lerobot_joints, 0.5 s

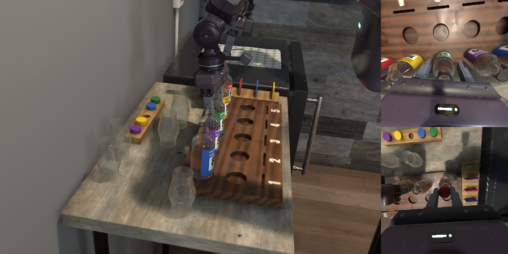R joints 124 50 -119 123 -72 5 160, 447 -202 1051, 20 0 -98, 0 -100 0, 29. L joints 114 -3 -131 88 -50 33 -9, 448 -17 951, -14 3 -99, 18 98 0, 64. Torso joints 781. Base. Camera 351 894 1414, 15 -86 -49, -98 -19 4
{"right_j1.pos": 123.7, "right_j2.pos": 50.5, "right_j3.pos": -119.3, "right_j4.pos": 123.4, "right_j5.pos": -72.3, "right_j6.pos": 4.8, "right_j7.pos": 160.3, "right_grip.pos": 26, "left_j1.pos": 113.8, "left_j2.pos": -3.1, "left_j3.pos": -130.8, "left_j4.pos": 88.0, "left_j5.pos": -50.1, "left_j6.pos": 32.9, "left_j7.pos": -9.4, "left_grip.pos": 58, "t1.pos": 781.1, "forward.pos": 0.0, "left.pos": 0.0, "turn_left.pos": 0.0}

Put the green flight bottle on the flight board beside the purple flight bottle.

{"right_j1.pos": 123.7, "right_j2.pos": 50.5, "right_j3.pos": -119.3, "right_j4.pos": 123.4, "right_j5.pos": -72.3, "right_j6.pos": 4.8, "right_j7.pos": 160.4, "right_grip.pos": 0, "left_j1.pos": 117.9, "left_j2.pos": -1.7, "left_j3.pos": -128.6, "left_j4.pos": 89.5, "left_j5.pos": -52.3, "left_j6.pos": 36.0, "left_j7.pos": -9.7, "left_grip.pos": 58, "t1.pos": 781.1, "forward.pos": 0.0, "left.pos": 0.0, "turn_left.pos": 0.0}
